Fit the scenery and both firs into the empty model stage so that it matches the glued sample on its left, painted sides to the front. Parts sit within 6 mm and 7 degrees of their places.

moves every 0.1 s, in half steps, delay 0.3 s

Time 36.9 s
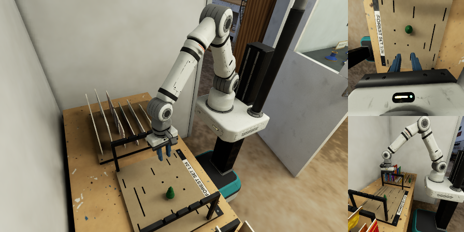C539 R496655376509599493417503445026e538539435

R463480613503500500500
R463488613
R464500611
R464512611
R462522610
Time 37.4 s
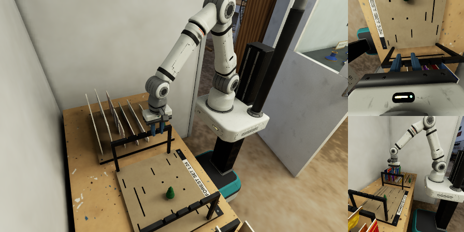C539 R487647403501600498412500453026e542531450

R464530609
R465534607
R468536607
R468534607
R472536607
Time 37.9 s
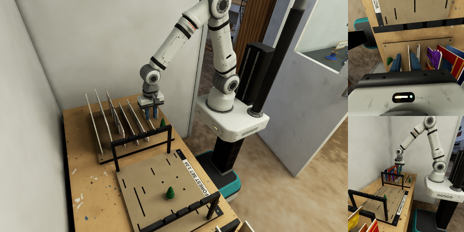C539 R478650431501600499412500453026e538530461

R475540607
R476544608
R479548608
R481560602
R484574592
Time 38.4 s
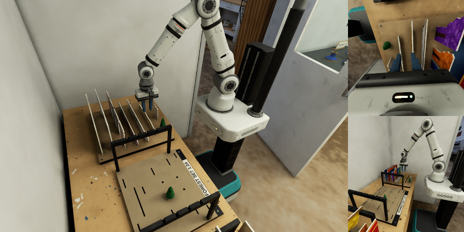C539 R470659458501600499412501453026e530532470

R485584575
R490586548
R494574523
R498554509
R499530502
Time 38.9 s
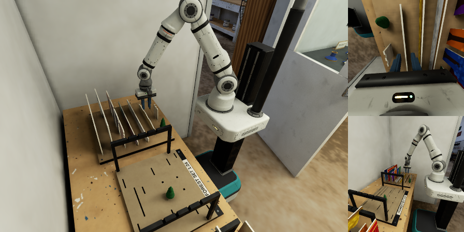C539 R466675482501600499412501453026e516540480

R500514500
hold
R500500500
hold
hold
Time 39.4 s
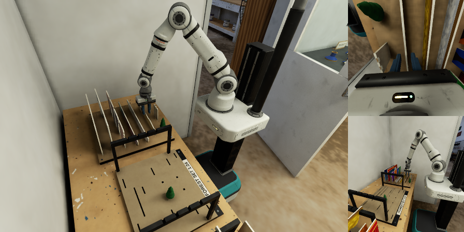C539 R465687485501600499412501453026e507547482

hold
R502510501
R502524501
R500536500
R498542499
R501540498
R503532500
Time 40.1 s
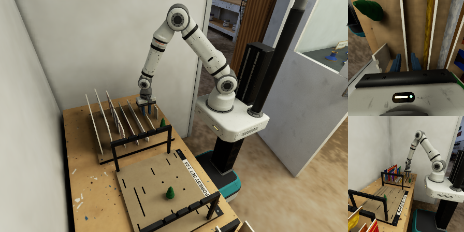C539 R465691485501600499412501453026e505549482

R502516501
hold
R500500500
R500500500500500500474
hold
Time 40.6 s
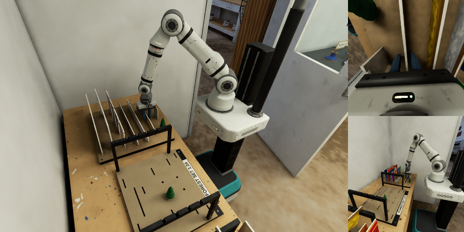C539 R465698485501600499412501453026e500555483

hold
hold
hold
hold
R501496498
R500484500
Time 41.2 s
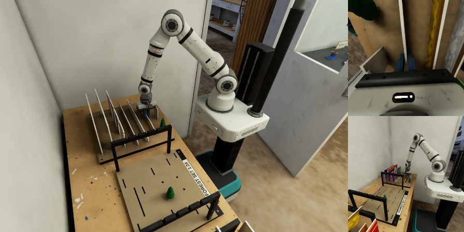C539 R465698485501600499412501453005e500555483

R500466500
R500442497
R500420490
R502404474
R505398461
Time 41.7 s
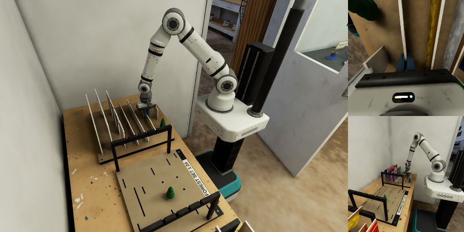C539 R465695485501600499412501453004e502553483

R504398450
R501400443
R499402436
R502406433
R502410426
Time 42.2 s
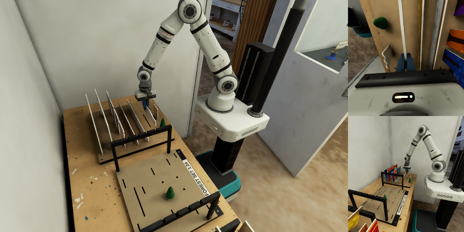C539 R466672478501600500412500453004e519538478

R503414421
R508422415
R513432409
R515444400
R517454394
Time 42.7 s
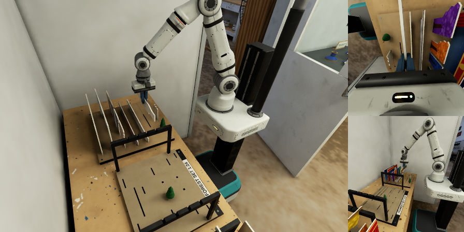C539 R466648460501600500412501453004e535530471

R519464391
R523470389
R525478387
R524484384
R526490386
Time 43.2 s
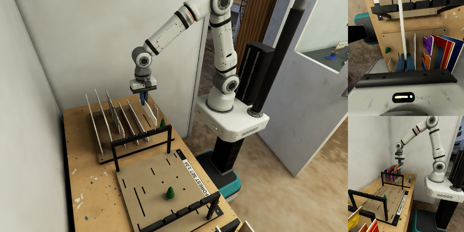C539 R470634434501600500412501453004e542527465

R525494387
R525500387
R524506384
R523512383
R518516382
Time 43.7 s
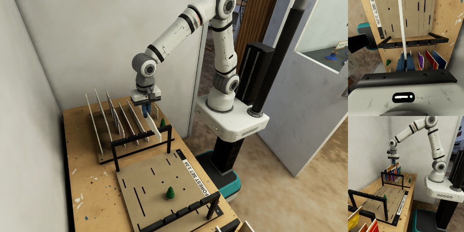C539 R476630405501600500412501453004e542530454

R514526384
R512538387
R504554397
R496568408
R481584430
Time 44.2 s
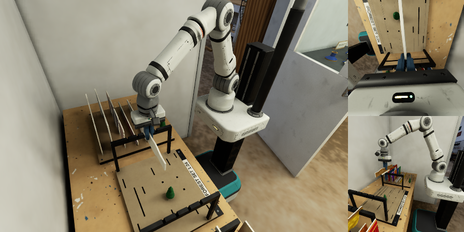C539 R482633376501600500412501453004e538537438

R468598450
R463606469
R462608480
R469610488
R476614492
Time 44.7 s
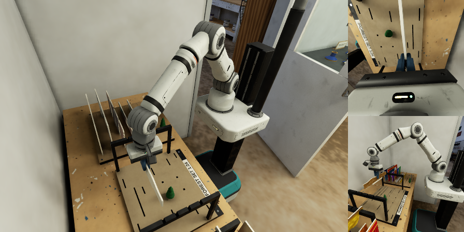C539 R479652355501600500412501453004e530553420

R485612493
R489602494
R494580498
R497556500
R499532502
